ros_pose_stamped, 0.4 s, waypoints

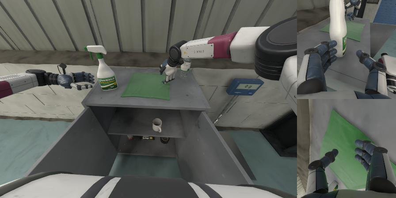R 786 -67 960, 46 19 -87, -70 -52 -49, 43, tips 0 -31 145, 23 30 146, 0 30 146, -23 30 147. L 656 378 982, 29 -92 -28, -96 -29 -3, 50, tips 0 35 145, 23 -33 147, 0 -33 147, -23 -33 147. Camera 182 4 1318, 72 4 -69, 6 -100 0
right_pose: {position: {x: 0.7864, y: -0.0670, z: 0.9599}, orientation: {x: -0.855, y: 0.449, z: -0.165, w: 0.200}}
right_gripper: {position: 0.0433}
right_thumb: {thumb_x: 0.0000, thumb_y: -0.0312, thumb_z: 0.1449}
right_index: {index_x: 0.0230, index_y: 0.0296, index_z: 0.1464}
right_middle: {middle_x: 0.0000, middle_y: 0.0297, middle_z: 0.1464}
right_ring: {ring_x: -0.0230, ring_y: 0.0300, ring_z: 0.1470}
left_pose: {position: {x: 0.6563, y: 0.3779, z: 0.9822}, orientation: {x: 0.639, y: -0.483, z: 0.487, w: 0.348}}
left_gripper: {position: 0.0502}
left_thumb: {thumb_x: 0.0000, thumb_y: 0.0351, thumb_z: 0.1447}
left_index: {index_x: 0.0230, index_y: -0.0327, index_z: 0.1466}
left_middle: {middle_x: 0.0000, middle_y: -0.0328, middle_z: 0.1467}
left_ring: {ring_x: -0.0230, ring_y: -0.0331, ring_z: 0.1465}

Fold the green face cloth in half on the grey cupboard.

right_pose: {position: {x: 0.7428, y: -0.0687, z: 0.9647}, orientation: {x: -0.950, y: 0.225, z: -0.153, w: 0.154}}
right_thumb: {thumb_x: 0.0000, thumb_y: -0.0315, thumb_z: 0.1451}
right_index: {index_x: 0.0230, index_y: 0.0297, index_z: 0.1463}
right_middle: {middle_x: 0.0000, middle_y: 0.0296, middle_z: 0.1464}
right_ring: {ring_x: -0.0230, ring_y: 0.0299, ring_z: 0.1470}
left_pose: {position: {x: 0.6053, y: 0.3685, z: 0.9844}, orientation: {x: 0.671, y: -0.536, z: 0.422, w: 0.292}}
left_gripper: {position: 0.0240}
left_thumb: {thumb_x: 0.0000, thumb_y: 0.0210, thumb_z: 0.1419}
left_index: {index_x: 0.0230, index_y: -0.0245, index_z: 0.1458}
left_middle: {middle_x: 0.0000, middle_y: -0.0247, middle_z: 0.1459}
left_ring: {ring_x: -0.0230, ring_y: -0.0249, ring_z: 0.1457}
